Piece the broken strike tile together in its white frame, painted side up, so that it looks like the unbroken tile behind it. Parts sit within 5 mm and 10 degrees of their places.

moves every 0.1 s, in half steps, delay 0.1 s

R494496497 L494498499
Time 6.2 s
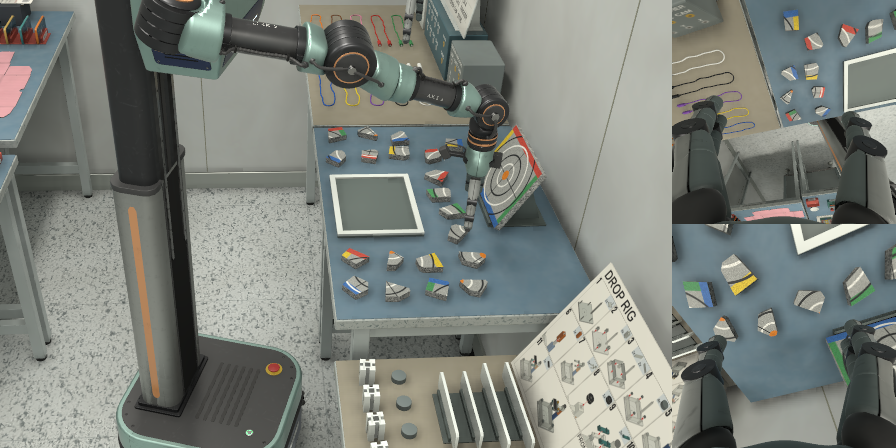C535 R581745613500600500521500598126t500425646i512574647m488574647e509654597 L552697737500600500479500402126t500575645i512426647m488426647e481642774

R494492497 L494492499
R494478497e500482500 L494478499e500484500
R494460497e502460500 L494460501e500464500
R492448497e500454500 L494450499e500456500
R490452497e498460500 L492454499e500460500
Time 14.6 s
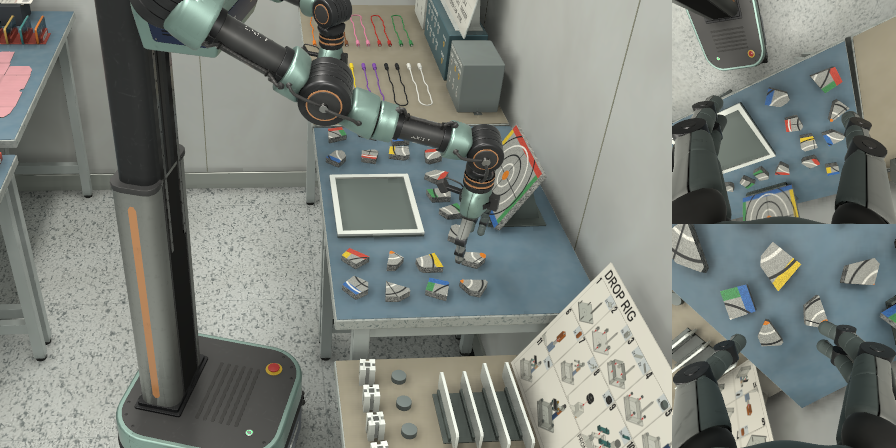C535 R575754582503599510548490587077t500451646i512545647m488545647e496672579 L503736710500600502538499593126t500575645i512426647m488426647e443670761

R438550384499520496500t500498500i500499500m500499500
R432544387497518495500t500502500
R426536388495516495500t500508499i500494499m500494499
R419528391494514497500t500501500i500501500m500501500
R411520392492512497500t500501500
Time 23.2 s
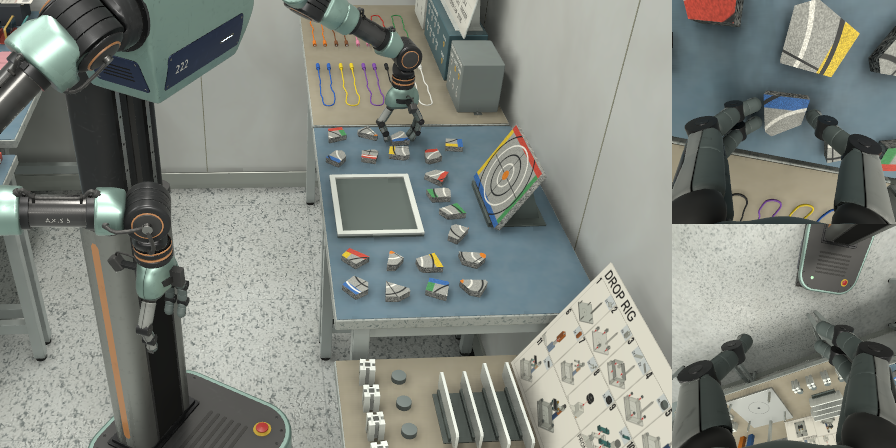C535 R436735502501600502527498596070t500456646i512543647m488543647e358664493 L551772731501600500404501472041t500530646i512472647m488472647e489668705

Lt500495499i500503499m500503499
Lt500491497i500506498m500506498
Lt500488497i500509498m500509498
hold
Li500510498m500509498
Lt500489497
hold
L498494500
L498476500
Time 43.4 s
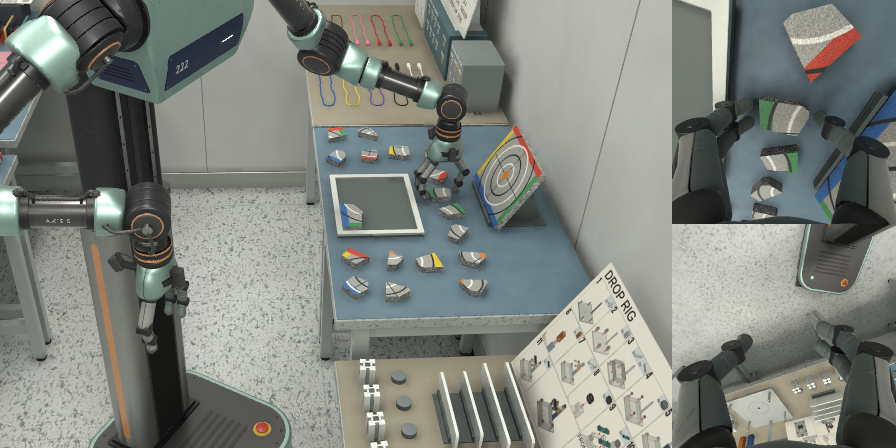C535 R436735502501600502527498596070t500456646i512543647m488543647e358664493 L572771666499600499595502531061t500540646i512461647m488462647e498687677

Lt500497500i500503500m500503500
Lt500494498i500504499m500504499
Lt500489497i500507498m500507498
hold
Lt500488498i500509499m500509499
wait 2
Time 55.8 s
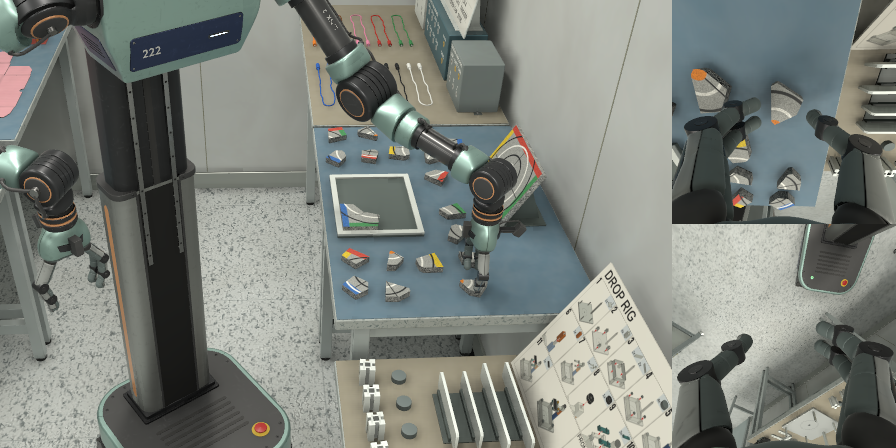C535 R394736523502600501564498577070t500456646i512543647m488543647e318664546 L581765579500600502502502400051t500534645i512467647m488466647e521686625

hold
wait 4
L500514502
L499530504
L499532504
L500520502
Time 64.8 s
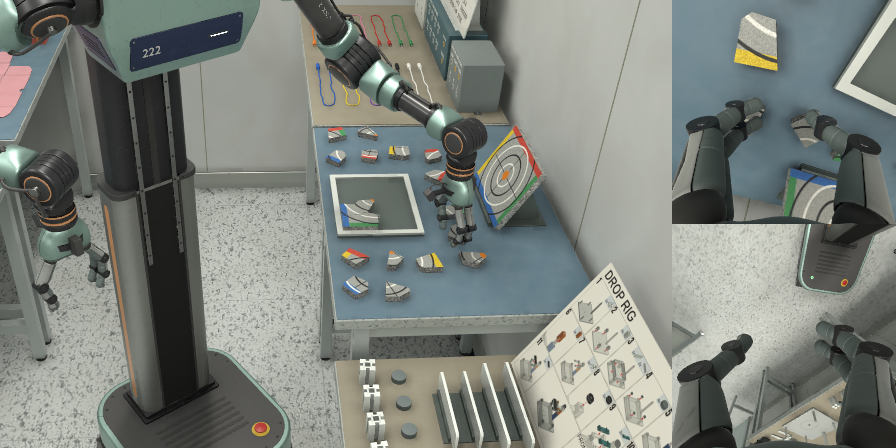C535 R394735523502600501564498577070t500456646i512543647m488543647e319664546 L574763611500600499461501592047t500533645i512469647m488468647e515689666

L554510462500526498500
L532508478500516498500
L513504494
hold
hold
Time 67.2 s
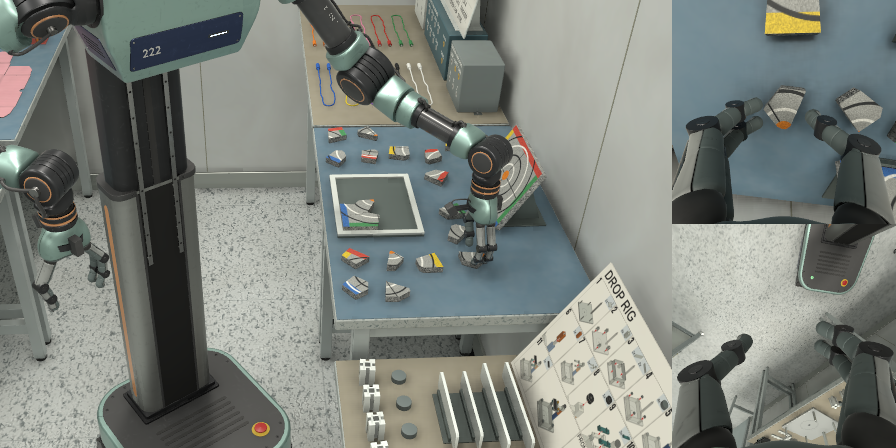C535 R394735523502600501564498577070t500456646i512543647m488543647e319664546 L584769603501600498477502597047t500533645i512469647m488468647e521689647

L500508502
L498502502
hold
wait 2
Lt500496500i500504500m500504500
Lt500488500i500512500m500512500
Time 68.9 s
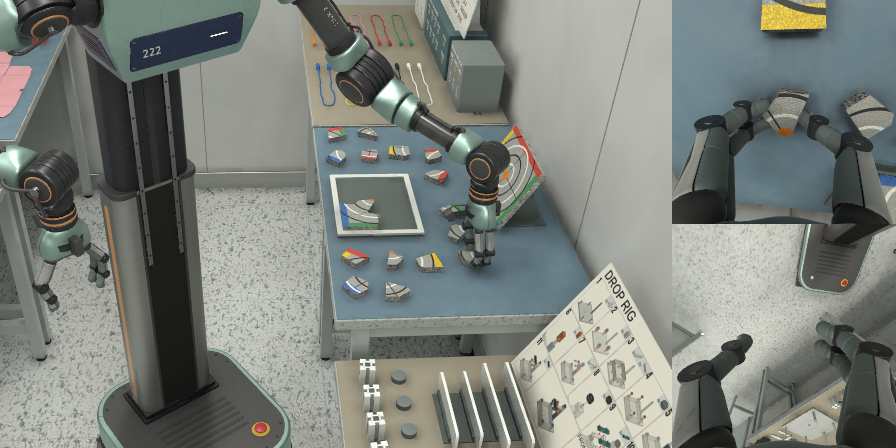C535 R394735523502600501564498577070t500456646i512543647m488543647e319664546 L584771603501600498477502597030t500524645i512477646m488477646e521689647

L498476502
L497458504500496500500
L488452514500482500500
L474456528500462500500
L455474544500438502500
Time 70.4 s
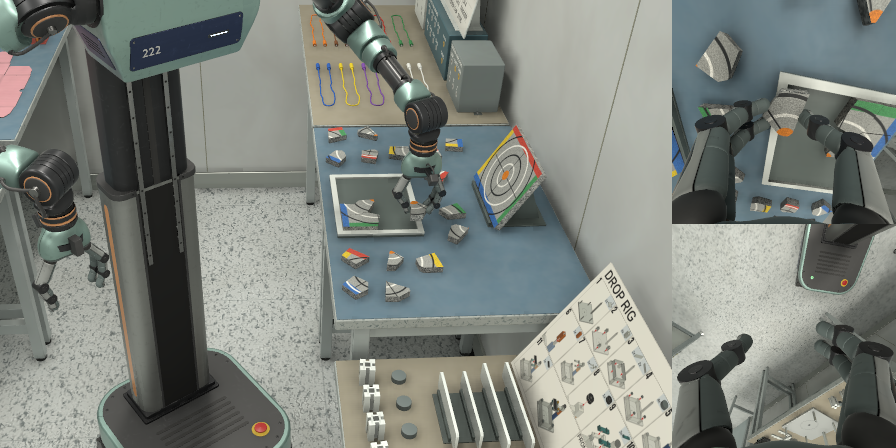C535 R394735523502600501564498577070t500456646i512543647m488543647e319664546 L551762637502600502408503462030t500524645i512477646m488477646e511671697

L441500560500410500500
L448502553500418502500
L455506542500432502500
L469508530500452500500
L481508519500470500500
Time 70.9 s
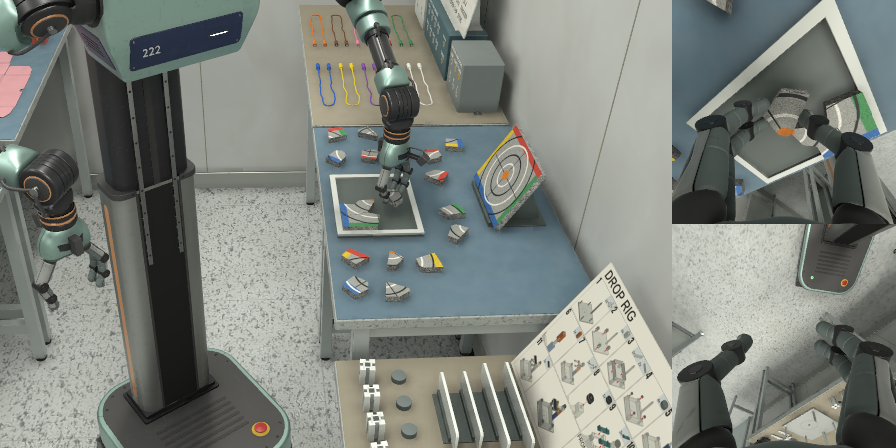C535 R394735523502600501564498577070t500456646i512543647m488543647e319664546 L540763649501600502447502415030t500524645i512477646m488477646e513658705

L490504511500486500500
hold
hold
L500500500500500500500
hold
hold
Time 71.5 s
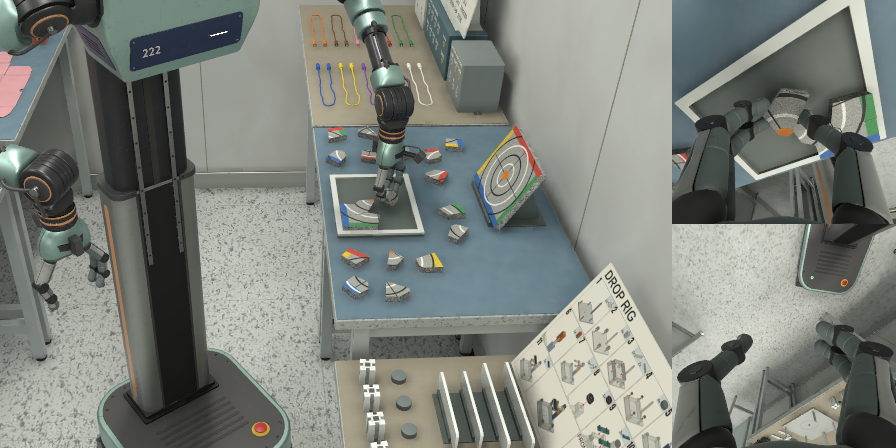C535 R394735523502600501564498577070t500456646i512543647m488543647e319664546 L538764651500600502456502410030t500524645i512477646m488477646e512657707

hold
hold
hold
L498498498
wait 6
L500500500
L500502498
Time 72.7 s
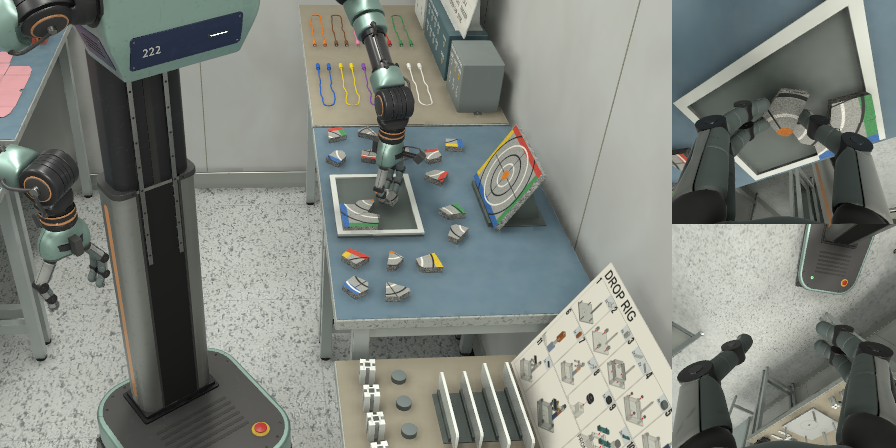C535 R394735523502600501564498577070t500456646i512543647m488543647e319664546 L538764650500600502456502410030t500524645i512477646m488477646e512657706

L500504498
L500508500
L500510500
L498510500
L498510500
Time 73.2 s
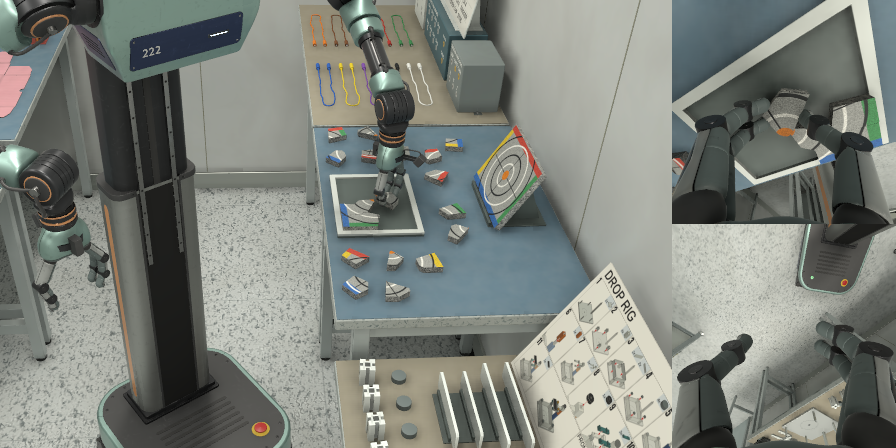C535 R394735523502600501564498577070t500456646i512543647m488543647e319664546 L538766650500600502456502410030t500524645i512477646m488477646e509660706

L498510500
L500510500
L500508500
L498506502
L498504502
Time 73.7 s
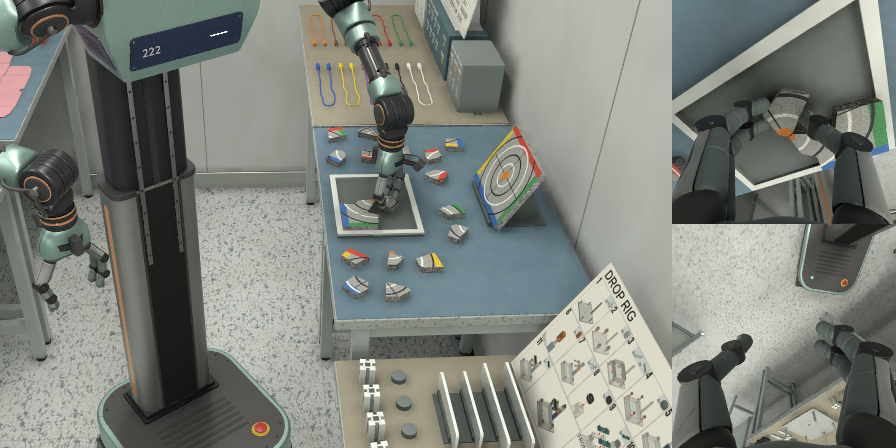C535 R394735523502600501564498577070t500456646i512543647m488543647e319664546 L538769650500600502456502410030t500524645i512477646m488477646e506665705

L500502500
hold
hold
Lt500493498i500506498m500505499
L500498500t500498500i500502500m500502500
Lt500501500i500499500m500499500
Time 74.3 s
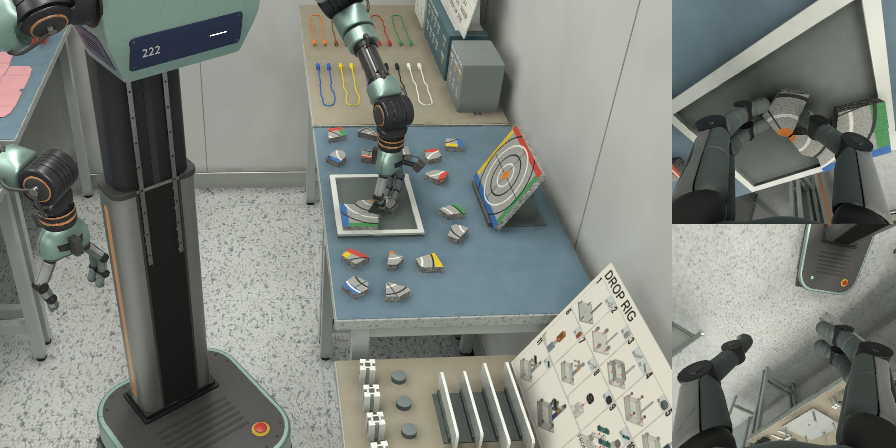C535 R394735523502600501564498577070t500456646i512543647m488543647e319664546 L538769650501600502456502410031t500524645i512477647m488477646e506665705

L500496500t500502500i500498500m500498500
L500484500t500503500i500497500m500496500
L499472496t500504500i500495500m500495500
L492468474500502500500t500511500i500489500m500489500
L486474447
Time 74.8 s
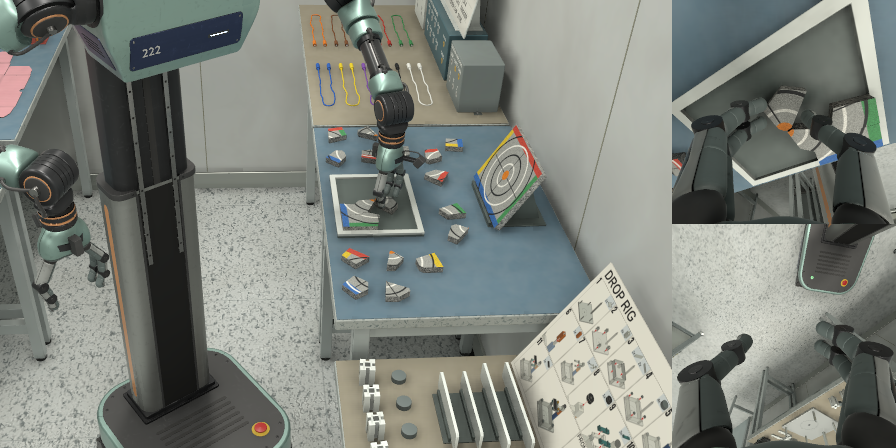C535 R394735523502600501564498577070t500456646i512543647m488543647e319664546 L538765648501600502455502411043t500530645i512471647m488471647e509661706

L477484412500504500500
L470492386500506500500
L467496372500508500500
L467498370500508500500
L467500368500508500500
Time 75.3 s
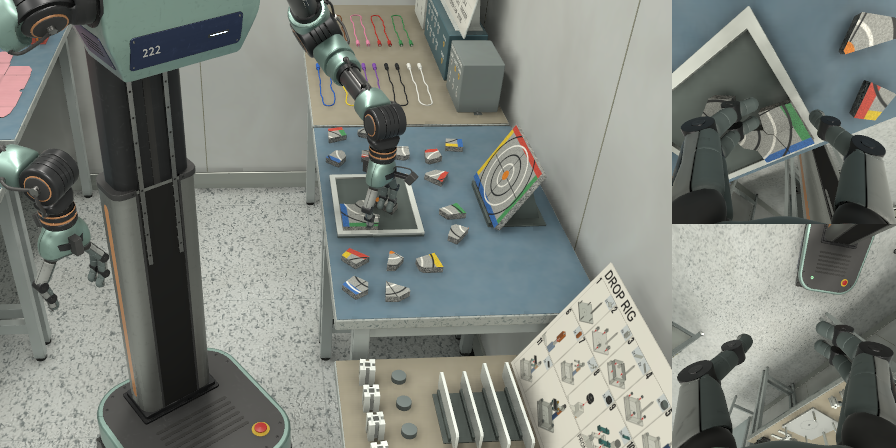C535 R394735523502600501564498577070t500456646i512543647m488543647e319664546 L531763624500600502451502413056t500537645i512464647m488464647e494683693

L467500366500506500500
L467500370500506500500
L467500372500506500500
L470502388500506498500
L476506405498506498500
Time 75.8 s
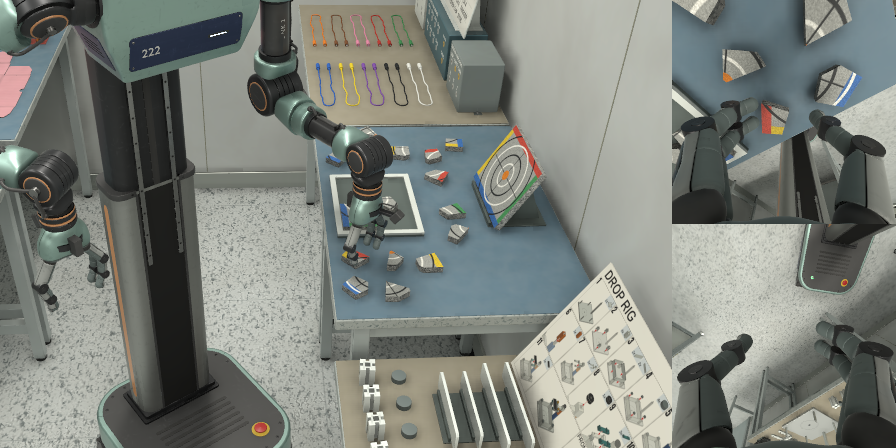C535 R394736523502600501564498577070t500456646i512543647m488543647e319664546 L521763587501600502445502416057t500537645i512464647m488464647e470702647

L483510435
L490512460498502500500
L494508483
hold
hold
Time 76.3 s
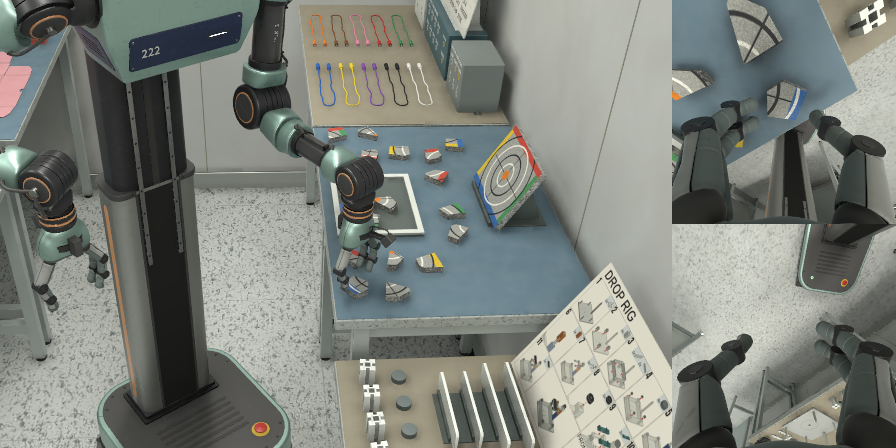C535 R394736523502600501564498577070t500456646i512543647m488543647e319664546 L518765577501600502444502417057t500537645i512464647m488464647e467702637

hold
hold
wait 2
L501498504
hold
L501500504
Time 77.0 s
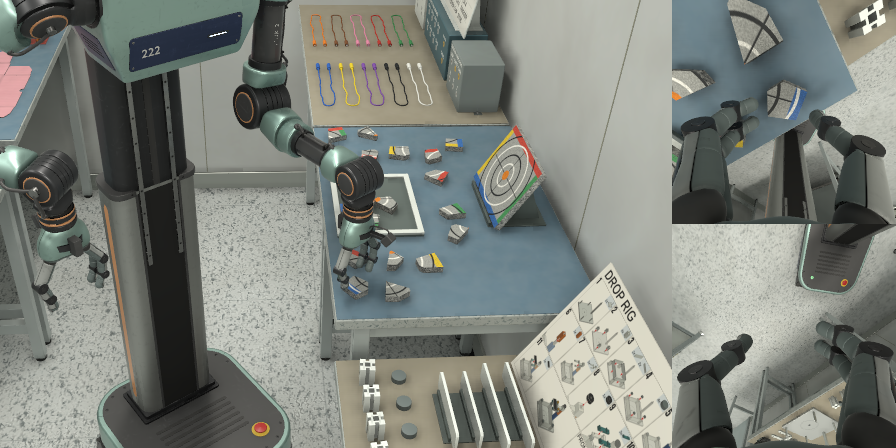C535 R394736523502600501564498577070t500456646i512543647m488543647e319664546 L519765577501600501444502417057t500537645i512464647m488464647e467702637

hold
hold
L500498502
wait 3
L500514502
L500528502
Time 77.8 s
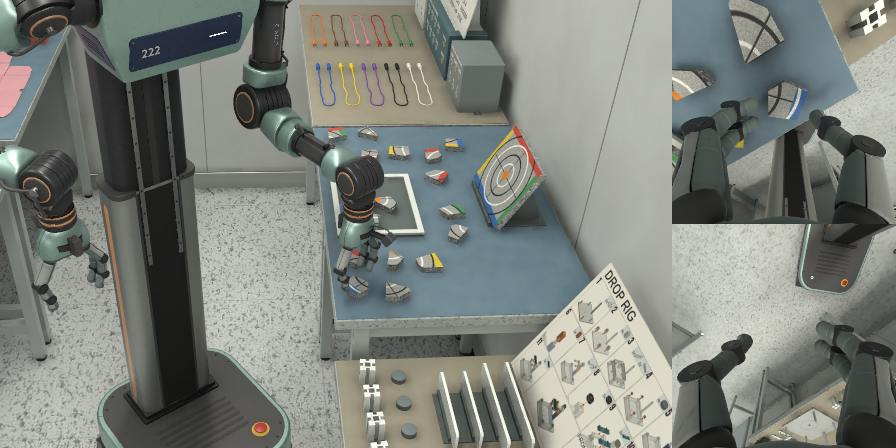C535 R394736523502600501564498577070t500456646i512543647m488543647e319664546 L519766577501600501444502417057t500537645i512464647m488464647e468702638

L502528502
L502518502500500500500
hold
L500502502
hold
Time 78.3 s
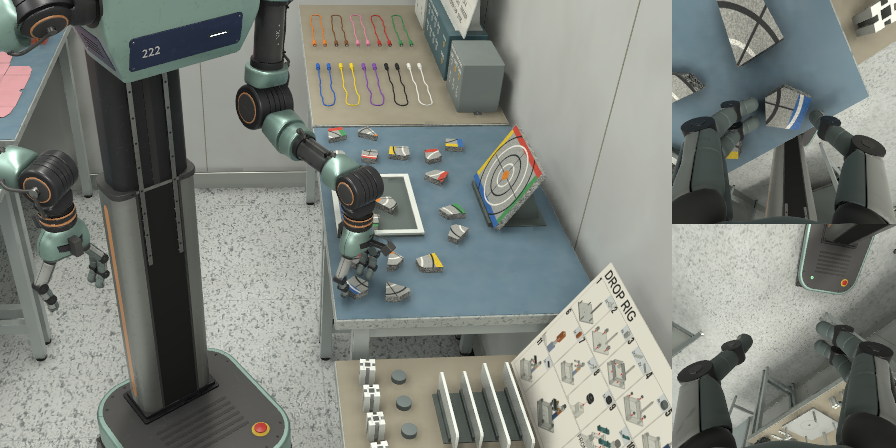C535 R394736523502600501564498577070t500456646i512543647m488543647e319664546 L519771577501600502444502417057t500537645i512464647m488464647e468702637

hold
Lt500496500i500504500m500504500
Lt500488500i500512500m500512500
Lt500488500i500512500m500512500
Lt500498500i500502500m500501500
Lt500497499i500502499m500502499
Lt500492497i500505498m500505498
Lt500490497i500507498m500507498
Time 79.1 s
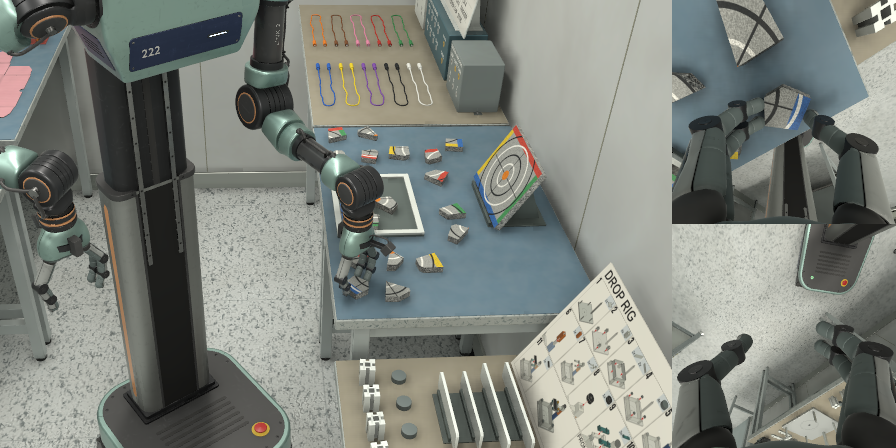C535 R394736523502600501564498577070t500456646i512543647m488543647e319664546 L519771577501600502444502417042t500530645i512471647m488471646e468702637

hold
Lt500490498i500509498m500508499
hold
hold
L500478502
L499456508500502500500
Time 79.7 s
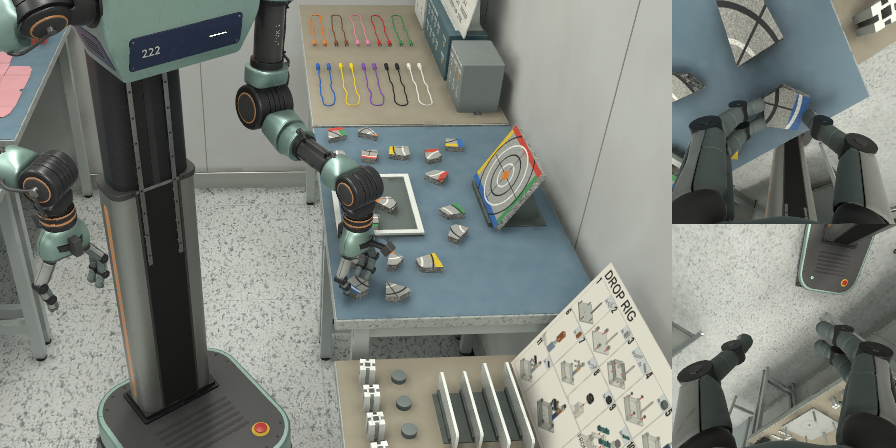C535 R394736523502600501564498577070t500456646i512543647m488543647e319664546 L519771577501600502444502417039t500528645i512472646m488472646e468702637

L498448530500508500500
L497456560500514500500
L495474600500522500500
L493490628500530500500
L491500644500534500500
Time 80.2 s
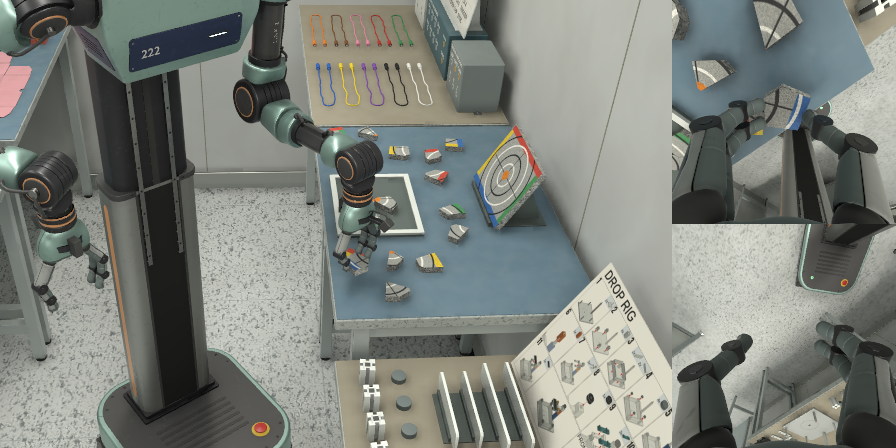C535 R394736523502600502564498577070t500456646i512543647m488543647e319664546 L518761591502600501434502425039t500528645i512472646m488472646e467701656

L493500643500534500500
L493500641500534502500
L491500640500534502500
L492500636500532500500
L492498632500532500500
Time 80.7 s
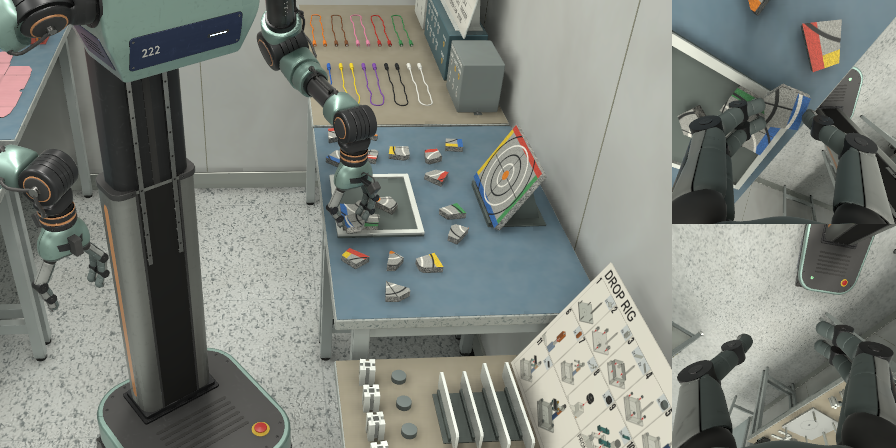C535 R394735523502600501564498577070t500456646i512543647m488543647e319664546 L517761628502600501415502448039t500528645i512472646m488472646e482680699

L492502618500530500500
L493506602502526500500
L495508574502518500500
L497508546500510500500
L499506520500506500500
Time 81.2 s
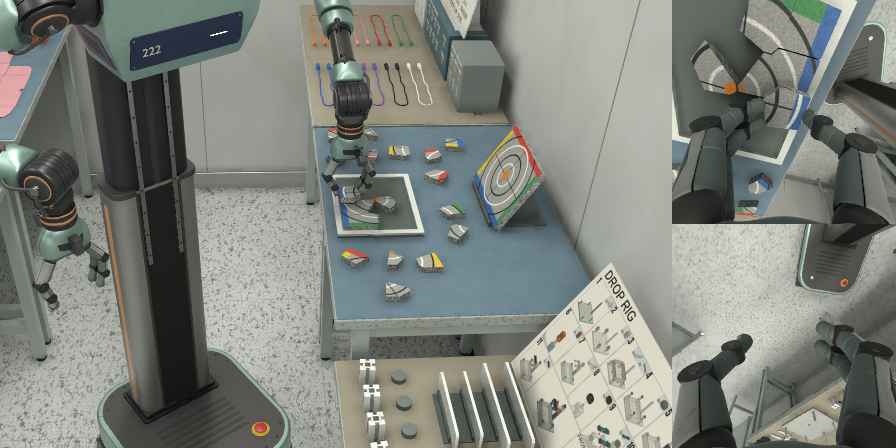C535 R394735523502600501564498577070t500456646i512543647m488543647e319664546 L516763653502600501405502468039t500528645i512472646m488472646e500654713

hold
L500498502
hold
hold
hold
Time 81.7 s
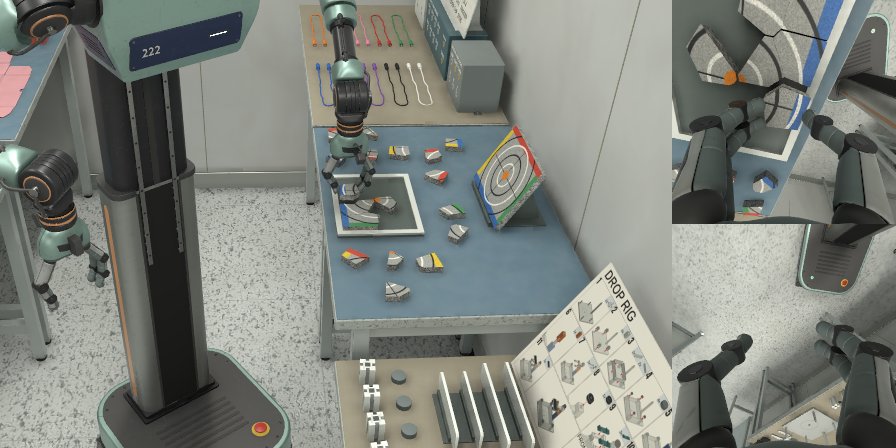C535 R394735523502600501564498577070t500456646i512543647m488543647e319664546 L515763655502600501405502470039t500528645i512472646m488472646e500653713

hold
L500500498
hold
L498500498
hold
L500498500
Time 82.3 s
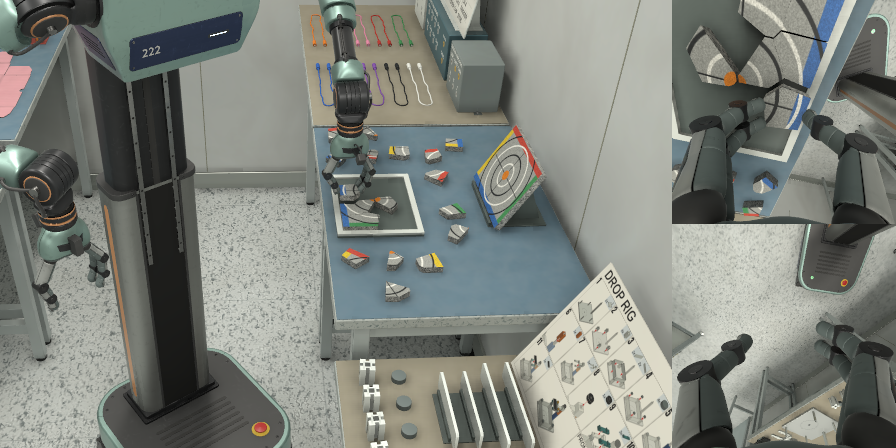C535 R394735523502600501564498577070t500456646i512543647m488543647e319664546 L515764655502600501405502470039t500528645i512472646m488472646e500654713

hold
L500498500
hold
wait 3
L500500500
L502504500
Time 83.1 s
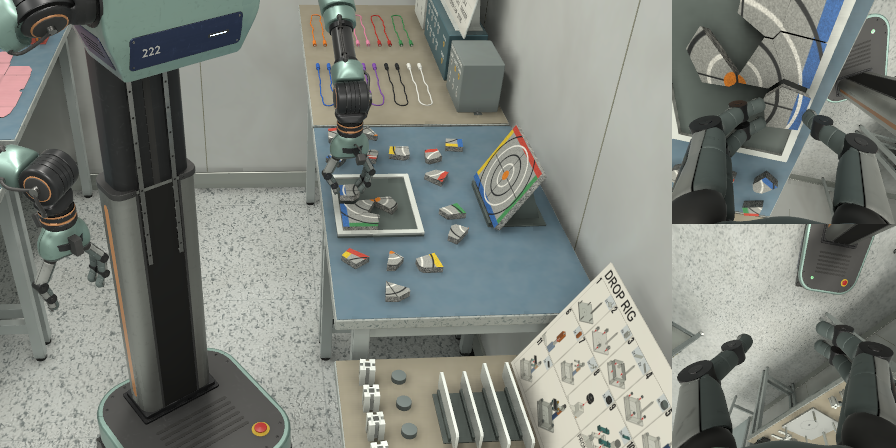C535 R394735523502600501564498577070t500456646i512543647m488543647e319664546 L516764655502600501405502470039t500528645i512472646m488472646e500654713

L502508500
L500510500
L500510498
L500510500
L500512500
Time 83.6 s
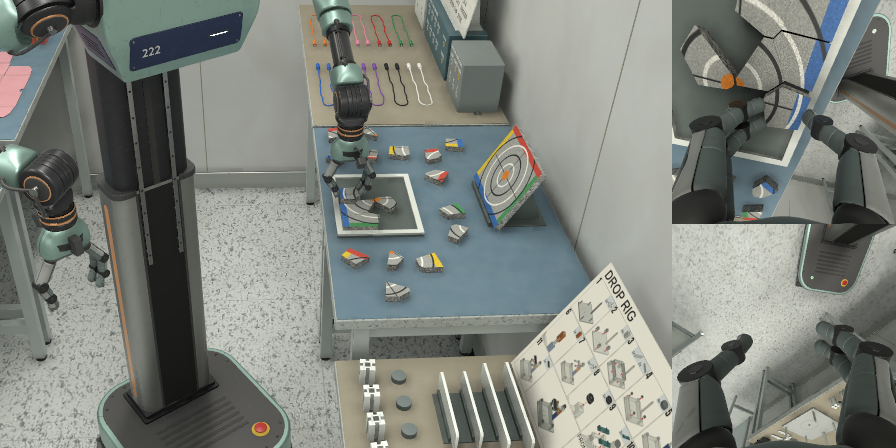C535 R394735523502600501564498577070t500456646i512543647m488543647e319664546 L516766655502600501405502470039t500528645i512472646m488472646e496658713

L498510498
L497504493
L497502493
L499502496
hold
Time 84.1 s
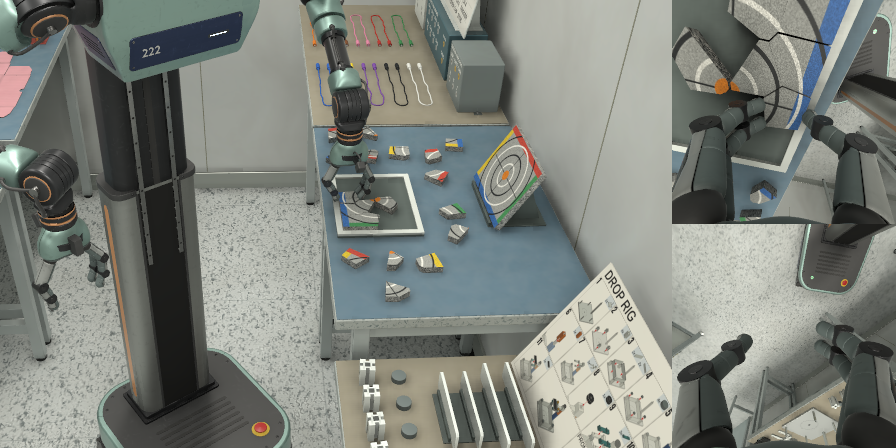C535 R394735523502600501564498577070t500456646i512543647m488543647e319664546 L515768654502600501405502470039t500528645i512472646m488472646e492661712

L500502500
hold
hold
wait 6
L500498500t500493498i500506499m500506498
Lt500498500i500502500m500502500
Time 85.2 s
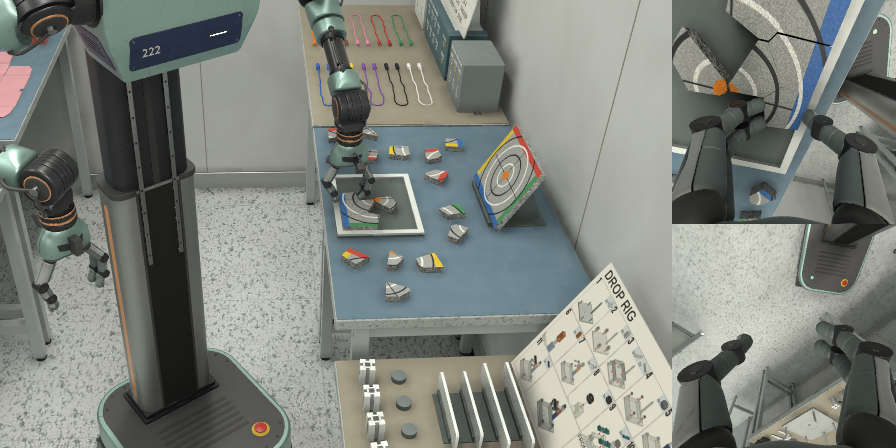C535 R394735523502600501564498577070t500456646i512543647m488543647e319664546 L515769654502600501405502470039t500528645i512472646m488472646e492662712

Lt500501500i500499500m500499500
L500494500t500502500i500498500m500497500
L500478500t500503500i500496500m500496500
L501458496t500504500i500495500m500495500
L500446476t500505500
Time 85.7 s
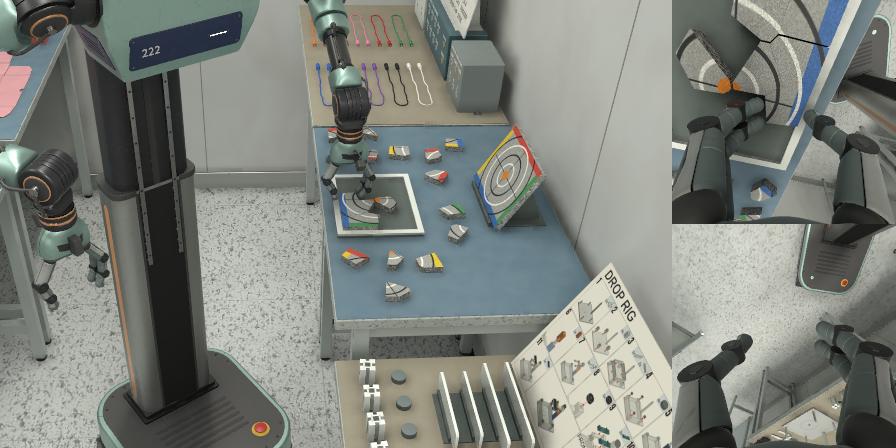C535 R394735523502600501564498577070t500456646i512543647m488543647e319664546 L516764653502600501405502470047t500532645i512468647m488469647e497657713

L502446458m500497500
L503466456
L501486468
L499496482
hold
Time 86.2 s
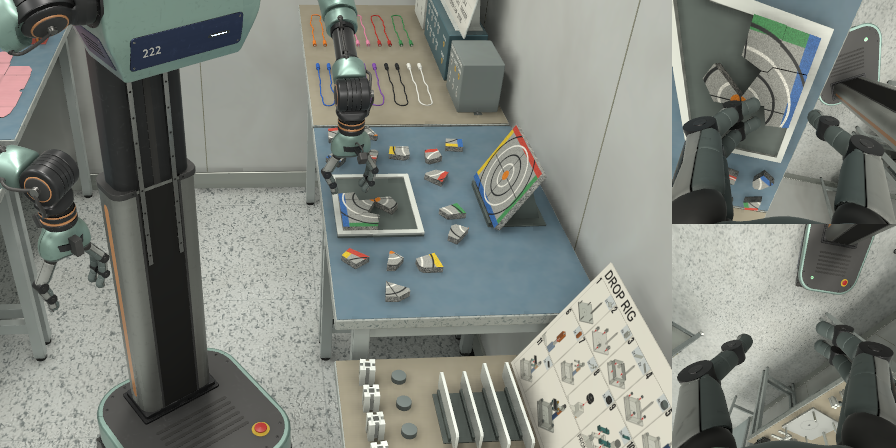C535 R394735523502600501564498577070t500456646i512543647m488543647e319664546 L516757645502600501405502470053t500535645i512466647m488466647e500658712

L500500500
hold
hold
B495504502
B486511505
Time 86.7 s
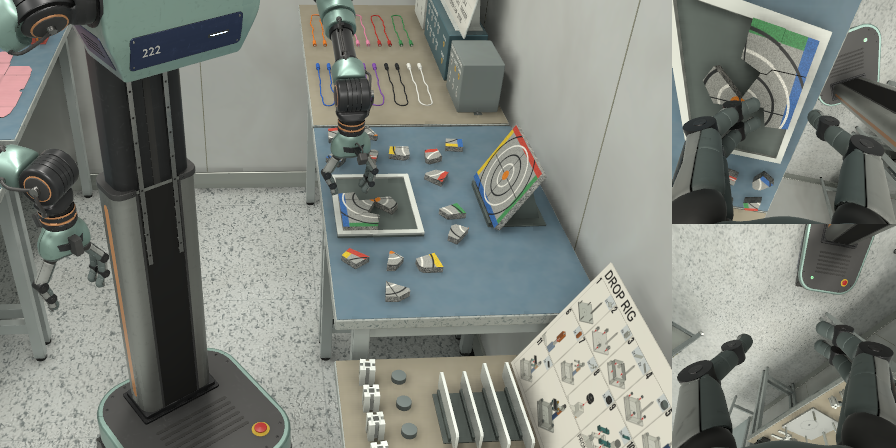C535 R394735523502600501564498577070t500456646i512543647m488543647e319664546 L516757645502600501405502470053t500535645i512466647m488466647e499659711

B475519509
B465526512
B457532514
B450537516
B447540518
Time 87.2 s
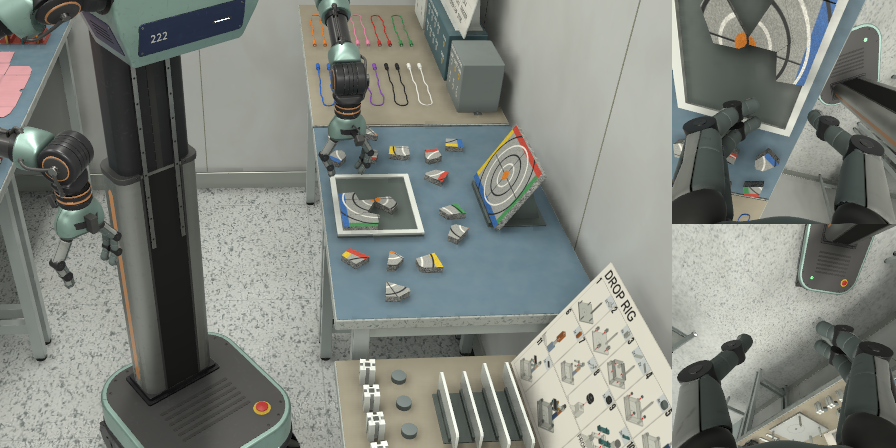C535 R397736542502600502561498579070t500456646i512543647m488543647e320663560 L514757668502600501406502466053t500535645i512466647m488466647e496658731

B447540519
B447539519
B451536517
B454534516
B462529513
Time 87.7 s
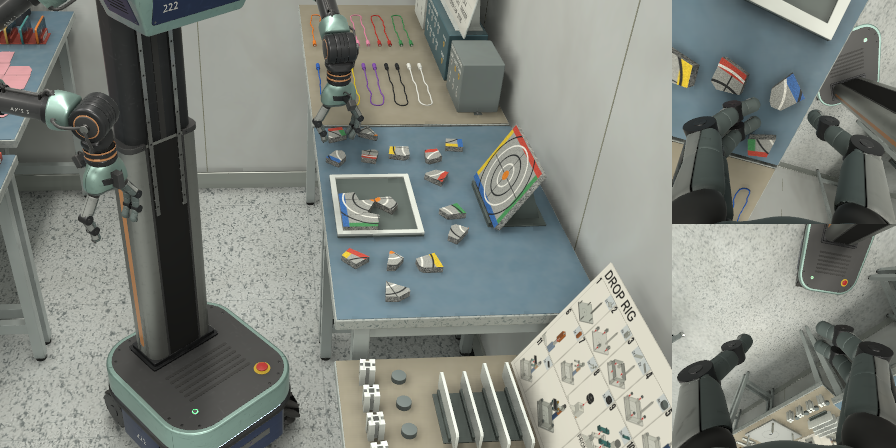C535 R400735575502600501556498583070t500456646i512543647m488543647e322664587 L508757708502600501408502460053t500535645i512466647m488466647e486659769

B470522510
B481515506
B492506503
hold
hold
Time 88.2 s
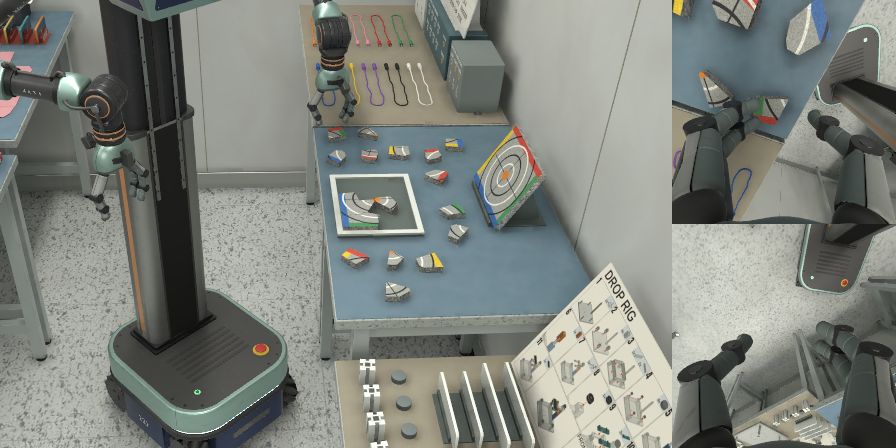C535 R400735589502600501553498585070t500456646i512543647m488543647e322664601 L505757725502600501410502457053t500535645i512466647m488466647e480659788

hold
hold
hold
L519506495500514500500t500501500i500499500m500499500
L544514476500532500500
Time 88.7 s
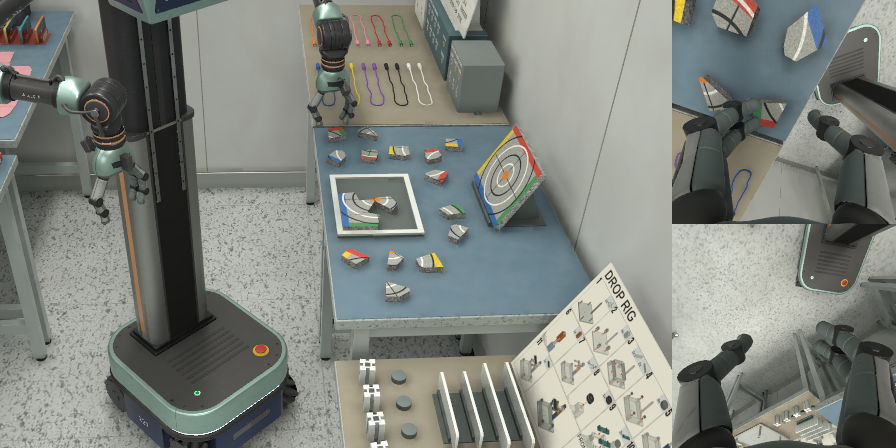C535 R400735588502600502553498585070t500456646i512543647m488543647e322664601 L505757724502600501409502458053t500535645i512466647m488466647e480659788

L572522454500552500500
L587526444500564500500i500499500
L587526444500564502500
L575520457500556500500
L553516471500540500500
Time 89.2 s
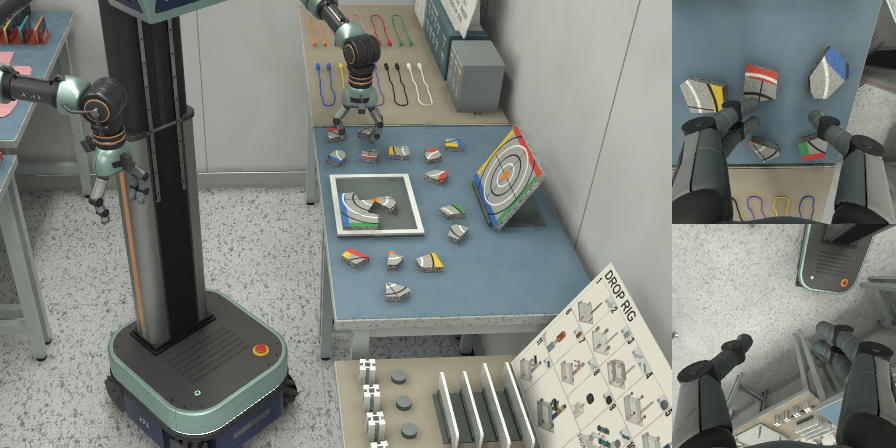C535 R400736588502600502553498585070t500456646i512543647m488543647e322664601 L524763712501600500400501505054t500536645i512465647m488465647e479677775

L531512484500526498500
L513506494
hold
L500498502498500500500
hold
